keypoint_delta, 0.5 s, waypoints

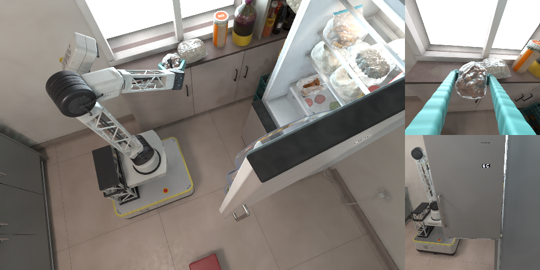R -213 1246 1063, -16 63 76, 98 -1 21, 121. Camera 2206, -1 92 40, 100 1 0

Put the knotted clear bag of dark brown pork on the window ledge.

R415528587475496458437500514
